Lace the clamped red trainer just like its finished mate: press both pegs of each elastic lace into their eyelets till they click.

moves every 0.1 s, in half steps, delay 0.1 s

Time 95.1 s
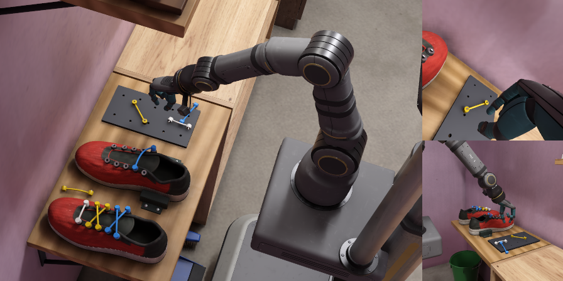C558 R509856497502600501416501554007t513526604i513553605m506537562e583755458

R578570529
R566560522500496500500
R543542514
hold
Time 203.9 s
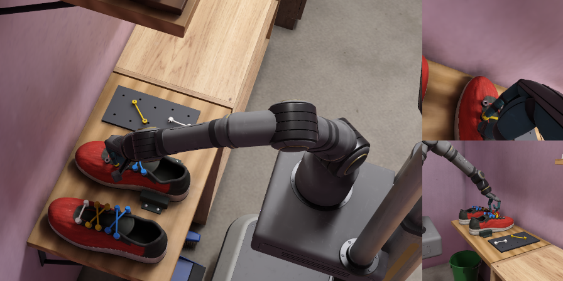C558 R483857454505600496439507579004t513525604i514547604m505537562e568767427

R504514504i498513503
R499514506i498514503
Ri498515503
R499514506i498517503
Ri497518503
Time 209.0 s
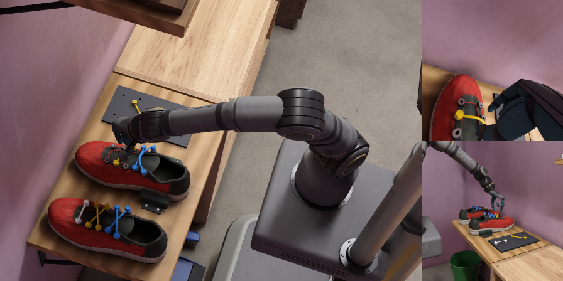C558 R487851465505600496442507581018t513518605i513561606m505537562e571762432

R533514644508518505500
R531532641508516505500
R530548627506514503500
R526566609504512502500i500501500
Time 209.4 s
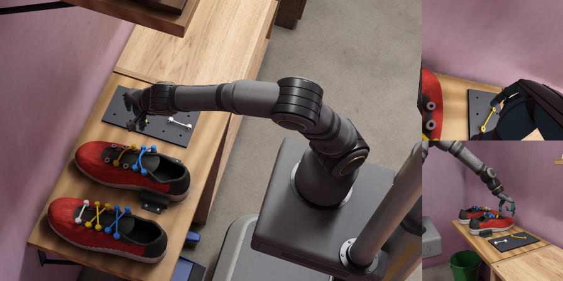C558 R492853487503600499450502587034t513507605i513571606m505537562e569763437

R520574590
R516572570502506502500
R511560553
R507538531
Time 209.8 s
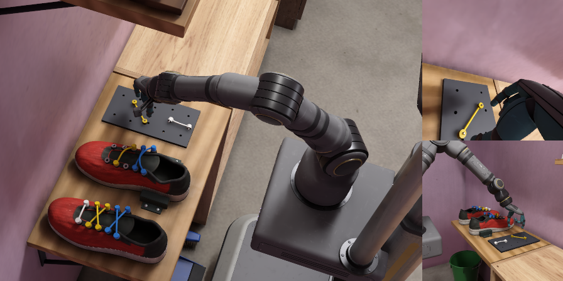C558 R496864504502600500455501589035t513506605i513572606m505537562e560768443

R503518516500502500500
R502504504
hold
hold
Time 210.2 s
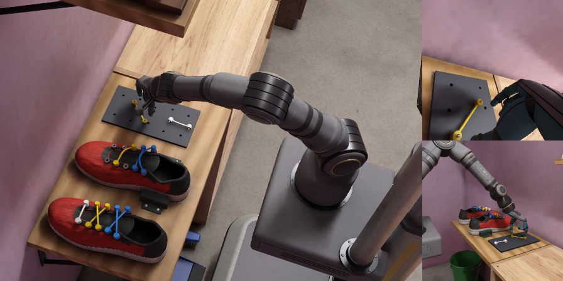C558 R497869508502600500456500590035t513506605i513572606m505537562e557771445

R500512500
R498524498
R494528495
R490522495
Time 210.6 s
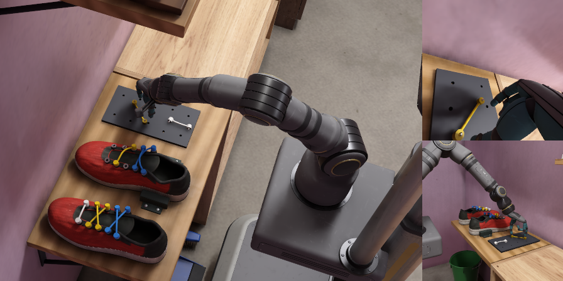C558 R497871507502600500456500590035t513506605i513572606m505537562e556772444

R488510495
R488504495
R488498495
R488496495
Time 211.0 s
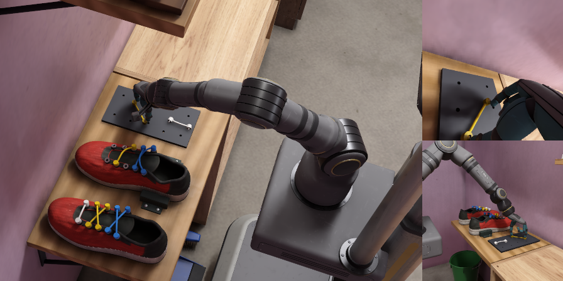C558 R495873506502600500456500590035t513506605i513572606m505537562e555774444

R488494495
R488496495
R489498493
R487498493
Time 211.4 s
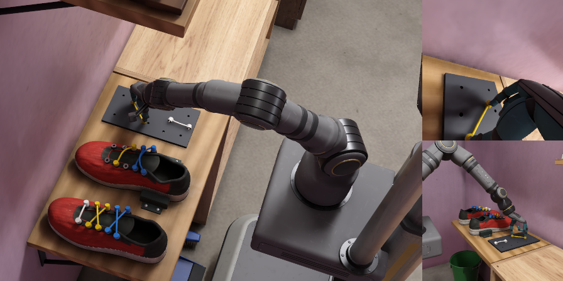C558 R493873505502600500456500590035t513506605i513572606m505537562e554775443

R488496495
R490494497500496500500
R496488500500486500500
R500482498500470500500
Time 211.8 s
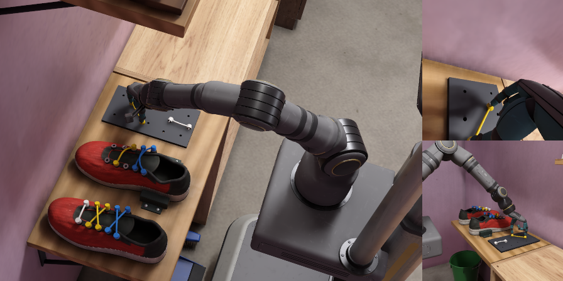C558 R491872504502600501455500590036t513506605i513572606m505537562e554775443

R504486496498444500500
R509492495498422500500
R507496495500412500500
R505496494500414500500
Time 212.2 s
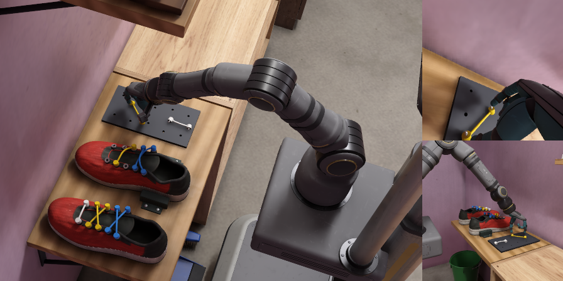C558 R492871503502600500429501571036t513506605i513572606m505537562e559770452

R503496492500420502500
R503496494498424502500
R503494494498424502500
R501494494498422502500e598568658
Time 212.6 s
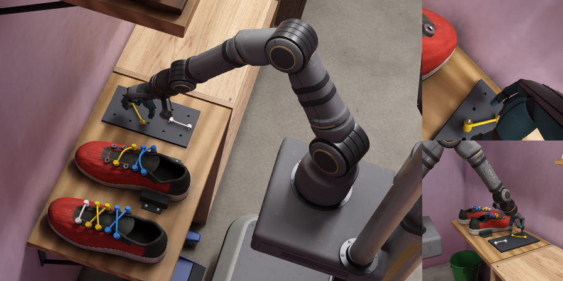C558 R493871500503600502405502531036t513506605i513572606m505537562e570767475

R501494494498412502500
R501492494498406504500
R502492498498410504500
R502492500498426504500
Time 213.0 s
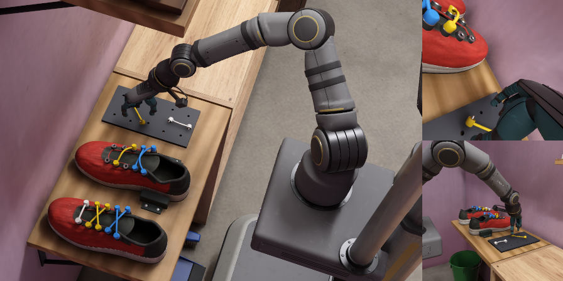C558 R494870498501600503402502481036t513506605i513572606m505537562e586781500

R502496500498454502500
hold
hold
hold
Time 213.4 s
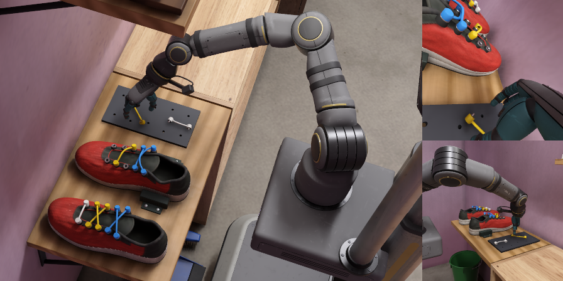C558 R495869498499600502410501456036t513506605i513572606m505537562e590794508

R500502500498500500500
hold
R500502500t500503500i500498500
R502506500t500508500i500492500
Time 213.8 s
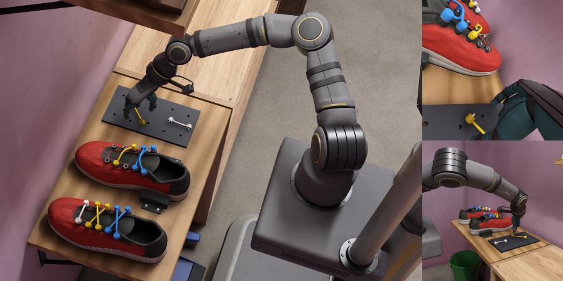C558 R495870498499600502410500456036t513506605i513572606m505537562e590795509

R504510502500502500500t500511500i500489500
R504514502500504500500t500510500i500489500
R504516504t500510500i500488500
R504518502t500510500i500494500
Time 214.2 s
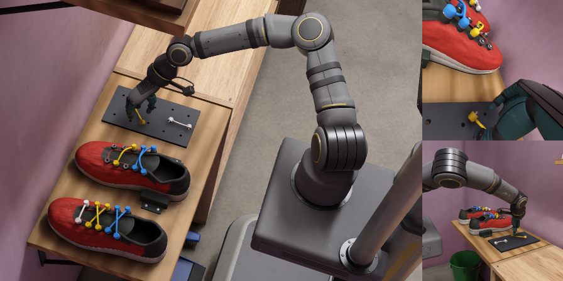C558 R496871498499600501410500457021t513516605i513562606m505537562e591795509

R502520502t500504500i500494500
R502522500t500505500
R500522500t500504498i500492498
Rt500502500i500499500
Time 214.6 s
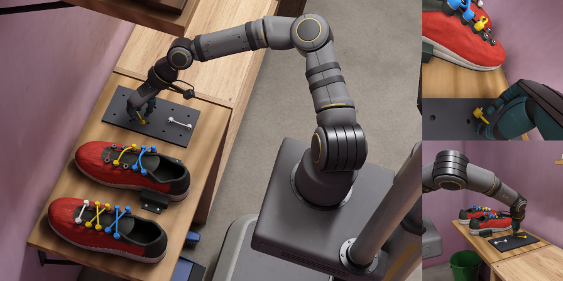C558 R496875499499600502409500458009t513524605i513554606m505537562e590797509

Rt500501500
R500502500
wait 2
Rt500503500i500497500
Rt499505500i500495500
Rt500505500
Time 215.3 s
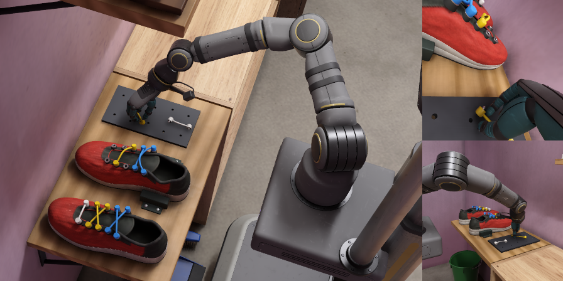C558 R496876499499600502409500458005t513526605i513551605m505537562e590797509

Rt500505500i501494500
Rt500505500i501493500
Rt500505500i501493499
R502500502t500505500i501492498
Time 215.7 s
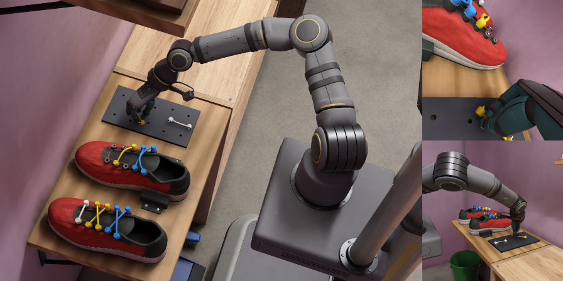C558 R496876499499600501409500458000t513532605i513548606m505537562e590797509

R502486500t500506500i501493498
R500470500t500505498i501492497
R500458500t500509497i502487496m500500497
R500452500t501510497i503485495
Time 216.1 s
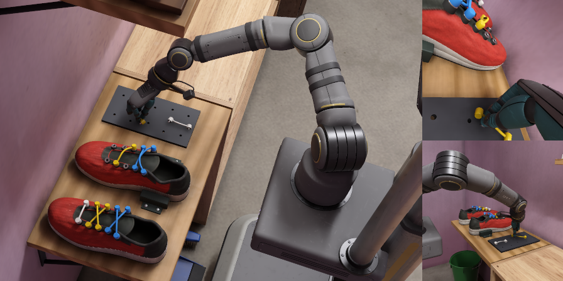C558 R496874499499600502409500458000t513535606i513547606m505537562e590796509

R500446500
R498438498m500500497
R497424492502502500500
R492416479502504500500t499510496m500500497
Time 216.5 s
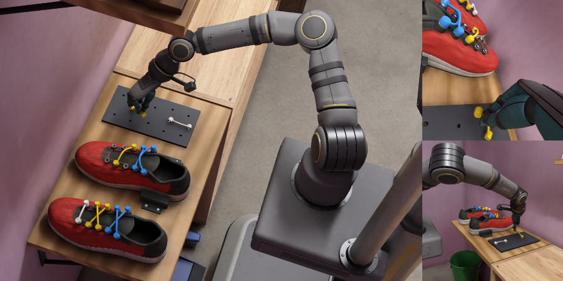C558 R496865499499600502409500458000t515535606i516546606m505537559e592792508

R486410461504506502500m500500497
R481414446506506503500
R481428446508506503500m500500498
R484446454
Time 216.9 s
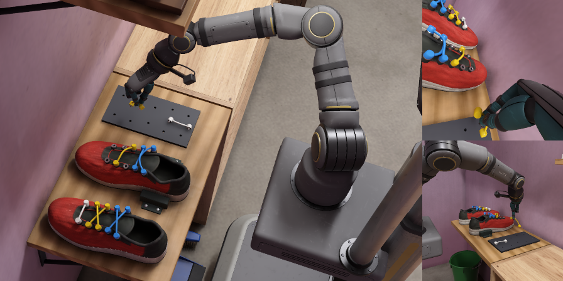C558 R494851494498600504408500460000t515534606i516545606m505537555e593782503

R490468473
hold
hold
hold
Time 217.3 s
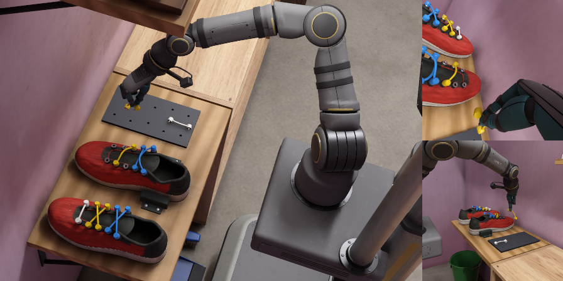C558 R492844488498600506408501462000t515534606i516545606m505537554e592776499

hold
hold
hold
hold
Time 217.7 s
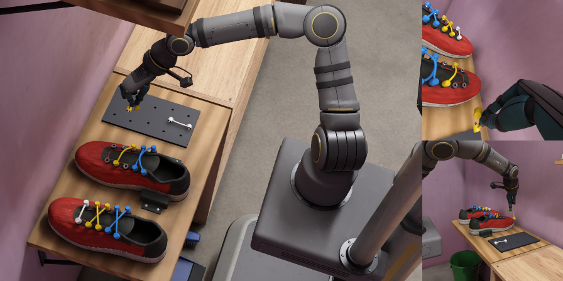C558 R492844488498600506408500462000t515534606i516545606m505537554e592776499

R500500500
hold
R498500498502502502500
R491496485510506505500t499510497i500488496
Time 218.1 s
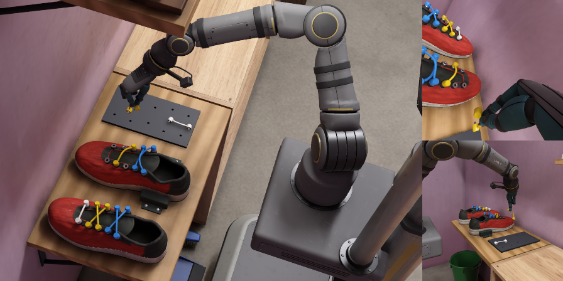C558 R492844488498600506408500462000t515534606i516545606m505537554e592776499

R483492468519512508500t498509497m500500501
R473490445527518509500i499489496
R466492431531520511500t499508498m500500502
R463492422525516510500i500490497
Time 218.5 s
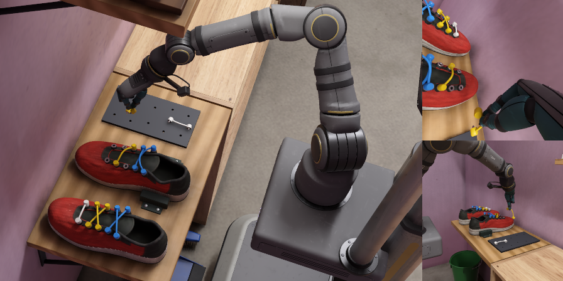C558 R489844484495599515406501467000t514534605i515545606m505537555e589770492

R463494422515510507500
R466496429m500500501
R469500439e467498467
R478500458m500500501
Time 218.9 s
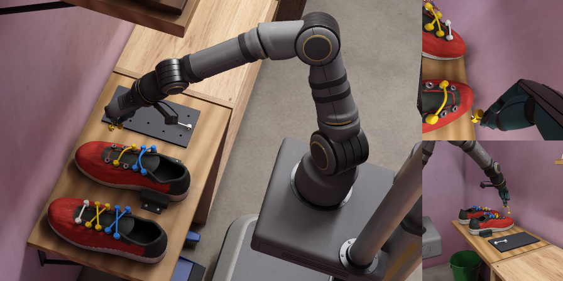C558 R483843471493596526403500475000t513534606i513546606m505537556e581761475

hold
hold
R500500500
Rm500500501
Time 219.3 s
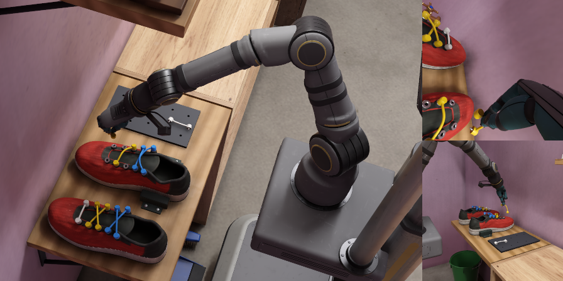C558 R480843466493596527403500475000t513535605i513546606m505537557e579761473

hold
hold
hold
hold
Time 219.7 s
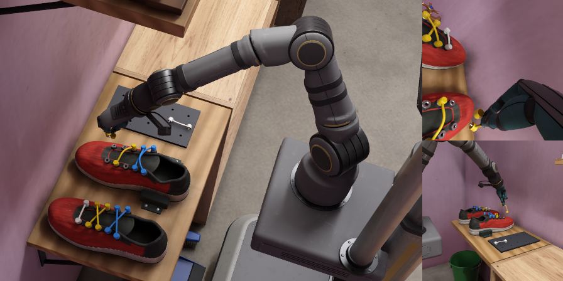C558 R480843466493596527403500475000t513535605i513546606m505537558e579761473

hold
R503508490498492500500t501508497i502488496
R506518480496484500500t501510497i503486495m500500499
R508528475494478497500m500500498
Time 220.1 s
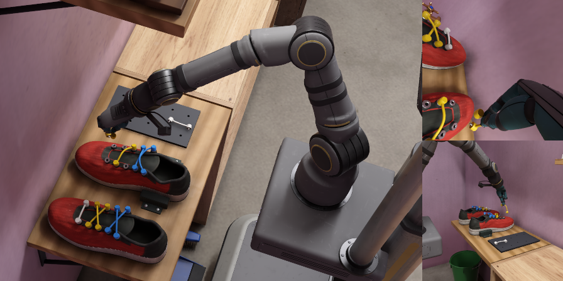C558 R480843466492596526403500474000t513535605i513546606m505537558e579761473

R510530477494480497500i502486495
R510530481496486498500m500500497
R510528483
R514524483
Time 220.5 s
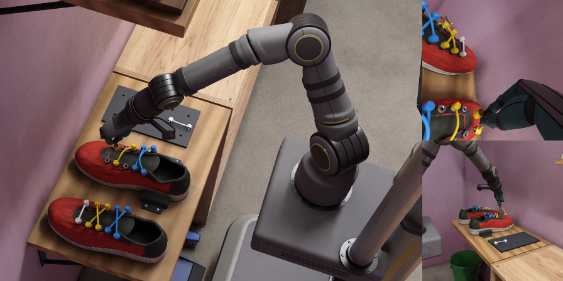C558 R482848461491597523407500463000t514535605i515546606m505537556e578764477

R518516482
R522514480
R522514478
R520518480
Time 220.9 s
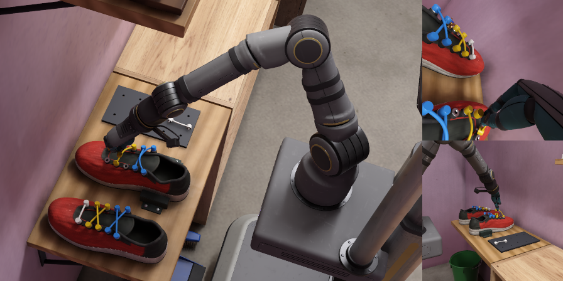C558 R485852458491597522407500462000t513535605i514546606m505537554e577763475

R516518481
R511514487
hold
hold
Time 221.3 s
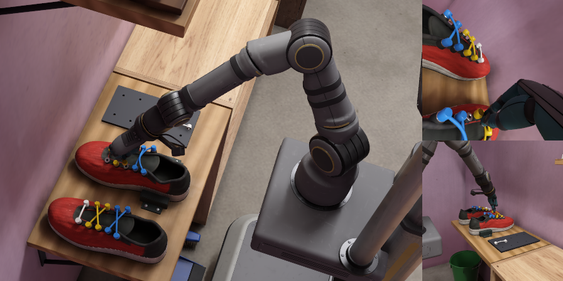C558 R488855455491597522407500462000t513535605i514546606m505537554e577761470

hold
hold
hold
hold
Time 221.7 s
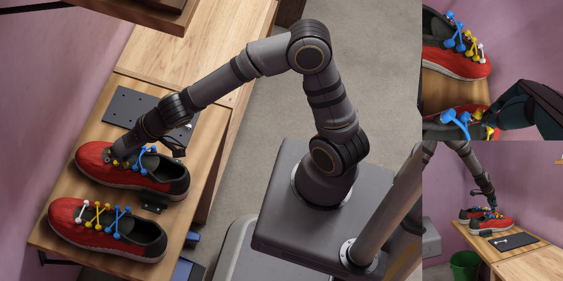C558 R488855455491597522407500462000t513535605i514546606m505537554e577761470

hold
hold
R498500500
R496502500
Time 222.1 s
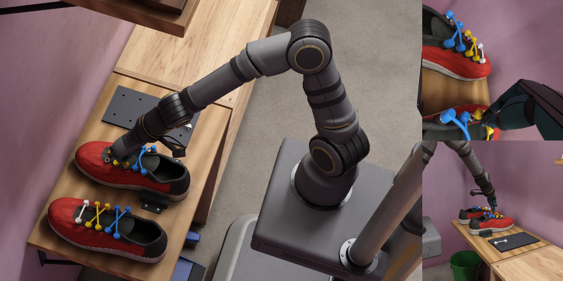C558 R488855455491597522407500462000t513535605i514546606m505537554e577761470

R494502497
R494502497
hold
hold
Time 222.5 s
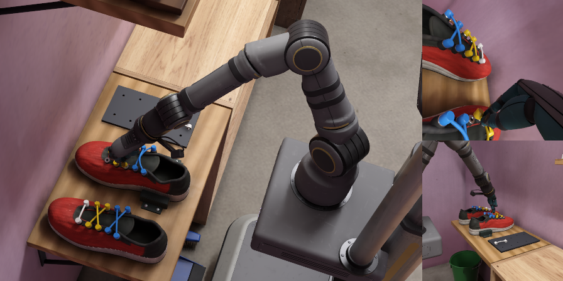C558 R487855454491597522407500462000t513535605i514546606m505537554e576761470

hold
hold
R502506502
R502510502
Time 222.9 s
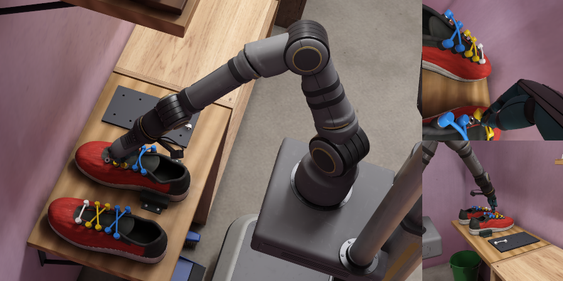C558 R487855454491597522407500462000t513535605i514546606m505537554e576761470

R502510502
R502506502
R502502502
R504500504
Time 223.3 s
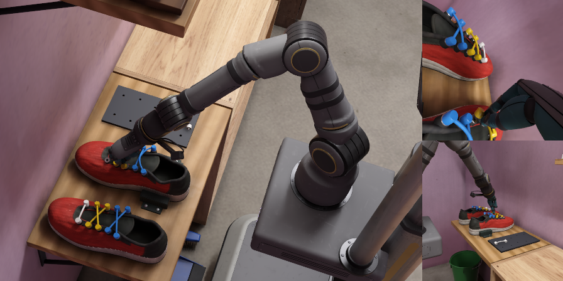C558 R487857454491597522407500462000t513535605i514546606m505537554e575761469

R506498505
R508496505
hold
hold
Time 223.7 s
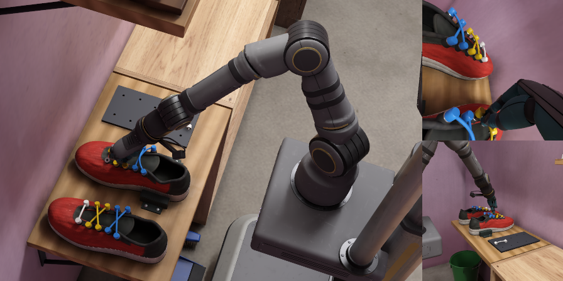C558 R488857455491597522407500462000t513535605i514546606m505537554e576761469

hold
hold
Rt500508497i501487496
Rt500501498i500495498m500500503
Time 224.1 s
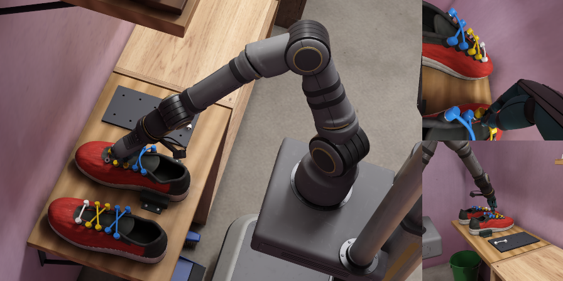C558 R488857455491597522407500462000t513535605i514546606m505537554e577761469

Rt500494499i500504499m500499506
Rt500492499i499508499m500500508
Rt500493499i499510499m500500505
hold
